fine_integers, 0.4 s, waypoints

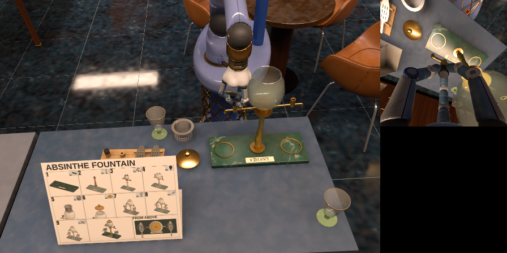R 437 85 291, 0 0 -100, -20 98 0, 14, tips 0 -15 145, 13 7 146, -13 8 145. Base. Camera 1267 114 1065, -66 -15 -74, -17 98 -5
43708,8480,29104,3117,-31253,19,1447,0,-1481,14493,1324,742,14595,-1341,818,14508,0,0,0

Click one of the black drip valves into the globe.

43590,8550,28608,3110,-31245,10,1405,100,821,13107,-1697,-978,12274,1504,-809,12390,2,11,0
